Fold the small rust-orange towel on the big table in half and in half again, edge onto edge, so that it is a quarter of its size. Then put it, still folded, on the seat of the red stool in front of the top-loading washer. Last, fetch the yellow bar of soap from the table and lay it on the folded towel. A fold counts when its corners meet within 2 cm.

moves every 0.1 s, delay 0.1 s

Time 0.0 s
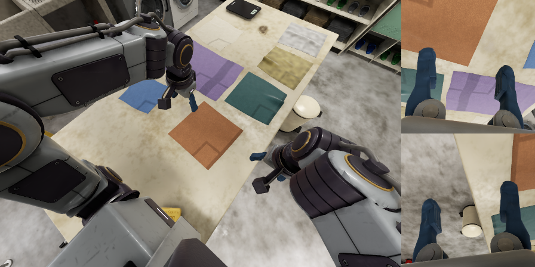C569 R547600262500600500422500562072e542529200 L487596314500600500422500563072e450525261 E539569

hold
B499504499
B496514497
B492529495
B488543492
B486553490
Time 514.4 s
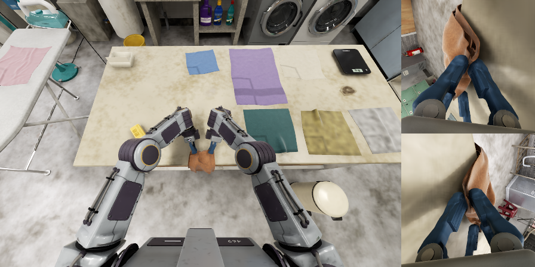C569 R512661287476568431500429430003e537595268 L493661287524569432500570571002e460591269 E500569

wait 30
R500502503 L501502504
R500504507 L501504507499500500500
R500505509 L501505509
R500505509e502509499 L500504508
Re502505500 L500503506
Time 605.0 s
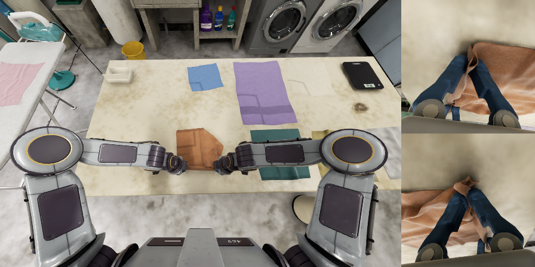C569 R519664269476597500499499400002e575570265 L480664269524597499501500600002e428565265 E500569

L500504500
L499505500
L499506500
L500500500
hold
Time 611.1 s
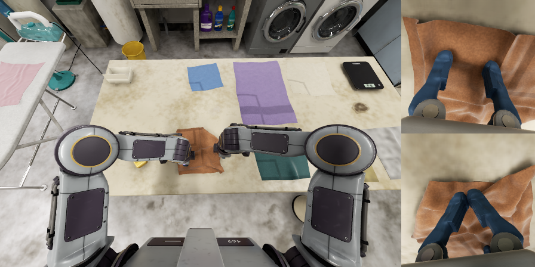C569 R525658285500600500499500400000e563563266 L483664279500600500500500600036e448563266 E500569

L500506500
L500500500
hold
hold
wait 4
L499501500
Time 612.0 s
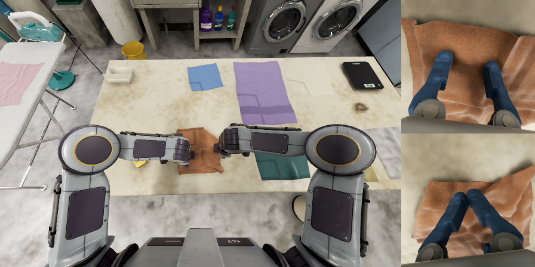C569 R525659285500600500499500400000e563563266 L483665279500600500500500600036e447564267 E500569

L499502500
L500503500
L500504500
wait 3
R500501500 L500503500
R500502500
R500504500
R501505500
R501506500
R501506500
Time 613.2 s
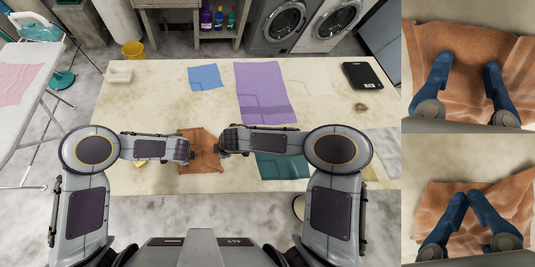C569 R525660285500600500500500400000e563564266 L483665279500600500500500600036e447564267 E500569

R500506500
R500505500
R500505500
R501505500
R501506499
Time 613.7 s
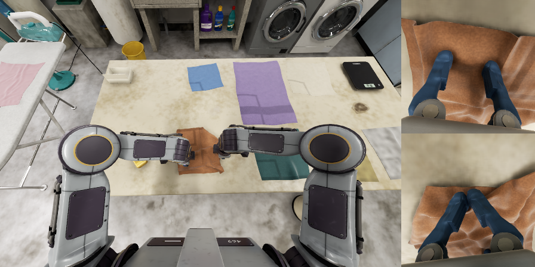C569 R525662285500600500499500400000e562566267 L483665279500600500500500600036e447564267 E500569

R500506499
R500506499
R500506500
R500506500
R500506500
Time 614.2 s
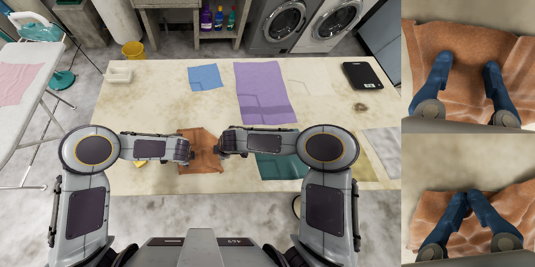C569 R525665285500600500499500400000e562567267 L483665279500600500500500600036e447564267 E500569

R500505500
R501506500
R501505500
R500500500
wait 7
R502501500
R505501499
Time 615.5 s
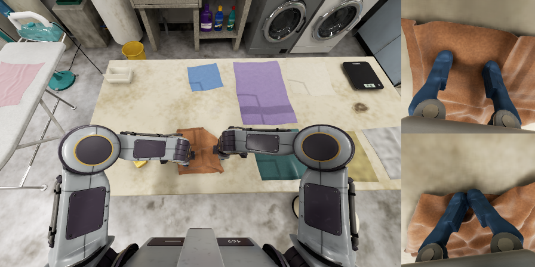C569 R525666285500600500499500400000e561568267 L483665279500600500500500600036e447564267 E500569

R508501499
R510501499
R511501498
R511501498
R511501498
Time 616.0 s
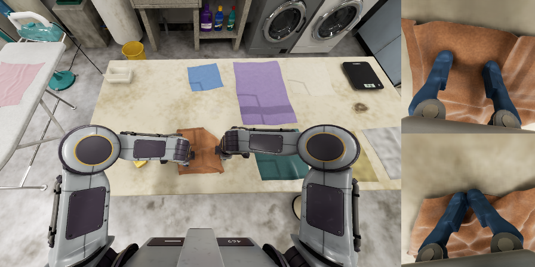C569 R528666285499600500499500400000e564567267 L483665279500600500500500600036e447564267 E500569

R511501499
R511501499
R511502498
R511502498
R511501498
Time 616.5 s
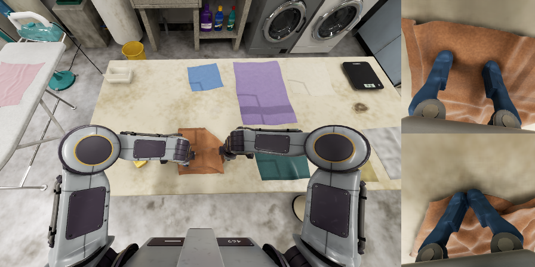C569 R532666284499600500499500400000e568567266 L483665279500600500500500600036e447564267 E500569

R510501498
hold
hold
hold
hold
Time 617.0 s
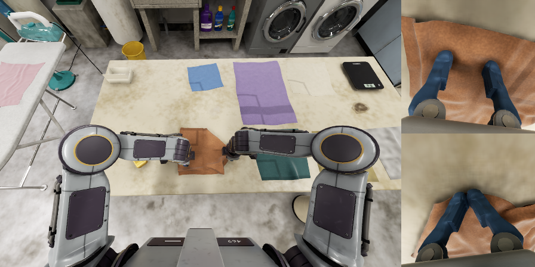C569 R535666284499600500499500400000e569566266 L483665279500600500500500600036e447564267 E500569

R503493497
R505485493
R507476488
R508472483500500499500
R508473479
R508476478
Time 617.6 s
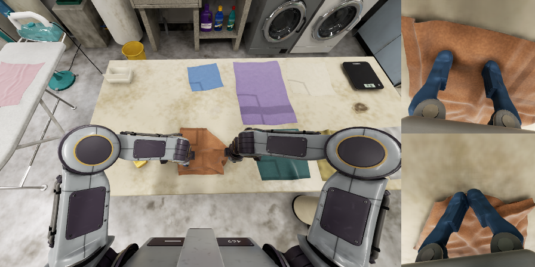C569 R537658280500600500499500400000e573559261 L483665279500600500500500600036e447564267 E500569

R507481479
R506485483
R504490488
hold
hold
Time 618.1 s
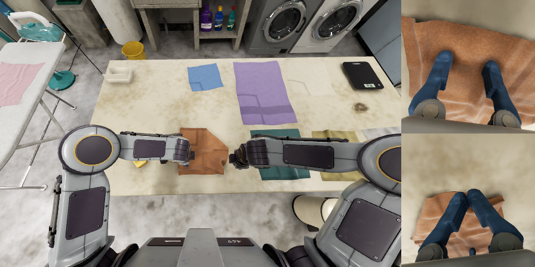C569 R539651273500600500499500400000e577554257 L483665279500600500500500600036e447564267 E500569

hold
hold
R492505497500505502540
R484509495500510504540
R476513492500514505540
R472515491500516506540
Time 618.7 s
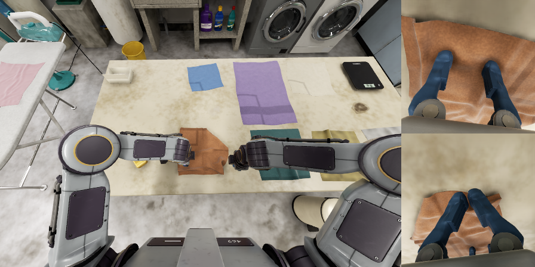C569 R536653271497600500491500400012e576556259 L483665279500600500500500600036e447564267 E500569

R473514491501516506540
R478512492501514505539
R486507495e496511507
R493504498500504502500e499508504
hold
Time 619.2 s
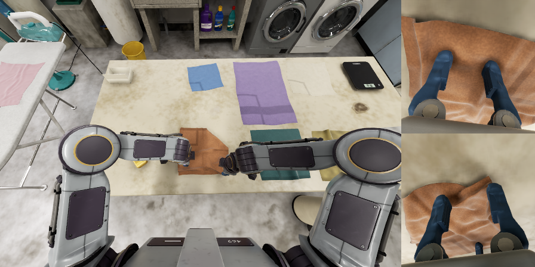C569 R528658268492600502475500403052e572561263 L483665279500600500500500600036e447564267 E500569

hold
hold
R502500504500496498460
R504501509500491497460
R506502514500486495460
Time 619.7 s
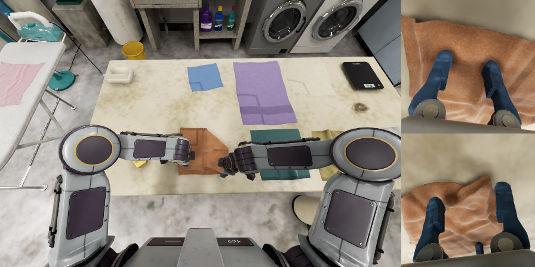C569 R528658270493600502478500403059e572561263 L483665279500600500500500600036e447564267 E500569

R507502517499483494500
R507502516500484494460
R506501514500486495460
R504501509500491497463
hold
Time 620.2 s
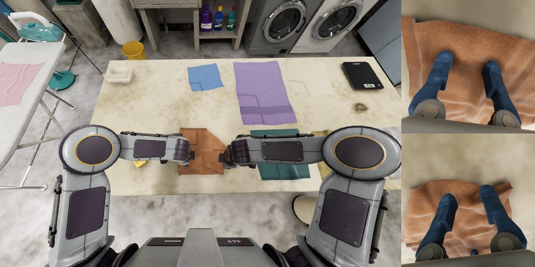C569 R530659276499600500498500400019e568560263 L483665279500600500500500600036e447564267 E500569

hold
R500500500
hold
hold
R500501500
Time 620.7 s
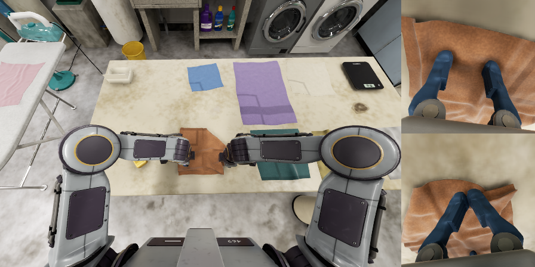C569 R530659276500600500500500400000e568560264 L483665279500600500500500600036e447564267 E500569

R500503500
R500505500
R500506500
R500506500
R500506500
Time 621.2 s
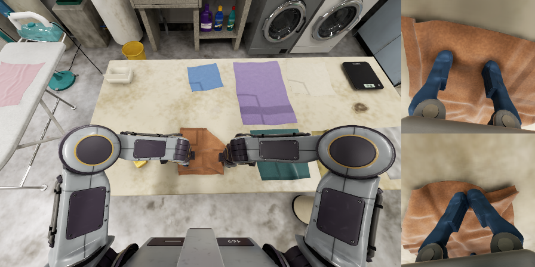C569 R530661276500600500499500400000e567561264 L483665279500600500500500600036e447564267 E500569

R500506500
R500507500
R500507500
R500507500
R500506500
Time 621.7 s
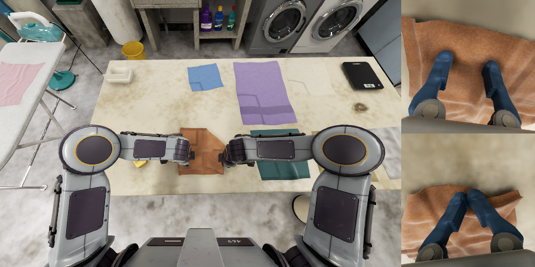C569 R530664276500600500500500400000e566563265 L483665279500600500500500600036e447564267 E500569

R500506500
R500506500
R501506500
R501506499
R500506499
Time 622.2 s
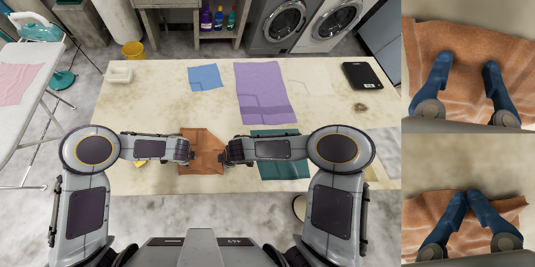C569 R530666276500600500499500400000e566565266 L483665279500600500500500600036e447564267 E500569

R500505499
R500500500
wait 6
R500501499
R502501498 L499504499
R504501497
R507501496
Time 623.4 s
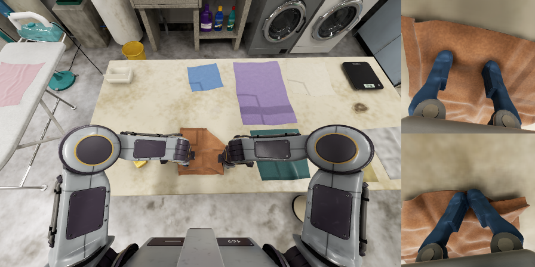C569 R531666276500600500500500400000e566565266 L483666279500600500500500600036e447564267 E500569

R509501495
R510501495
R510501495
R510501495
R511502495
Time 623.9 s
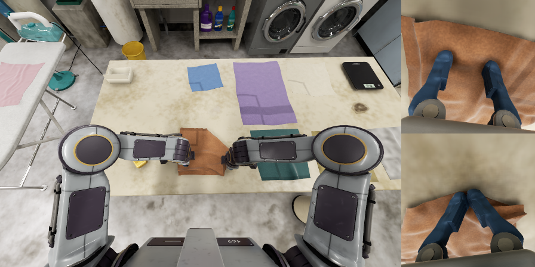C569 R534666274500600500499500400000e569564265 L483665279500600500500500600036e447564267 E500569

R511501495
R511501495
R510501494
R510501494
R509501495
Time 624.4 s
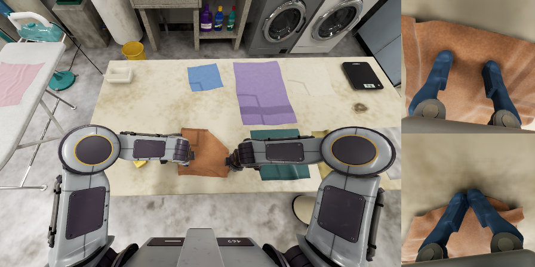C569 R538666272500600500500500400000e573564264 L483665279500600500500500600036e447564267 E500569

hold
hold
R501501499
hold
hold
R501493499500500500530
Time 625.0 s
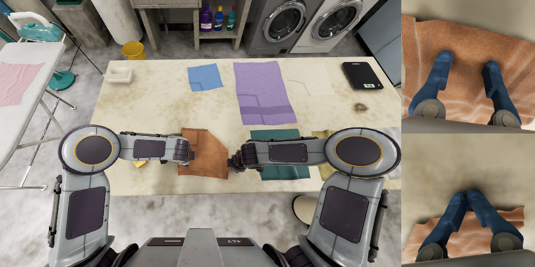C569 R540666271500600500499500400000e574564264 L483665279500600500500500600036e447564267 E500569

R501485498500500500539
R498478496500503501500
R494476494500506503540
R488480492500509505540
R485486491500511506540
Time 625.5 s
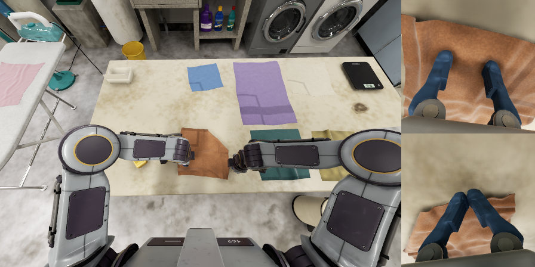C569 R538659270497600501494500400001e576558260 L483665279500600500500500600036e447564267 E500569

R484491491500511505540
R485494492500510505540
R490497495500506503540
R495499497500503502535
R498500499
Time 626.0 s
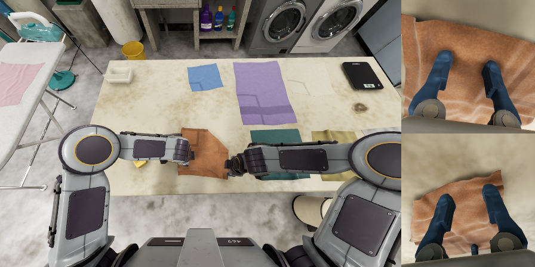C569 R533656267492600501483500402043e576557259 L483665279500600500500500600036e447564267 E500569

hold
hold
hold
R498503495500497498460
R495505490500493497460
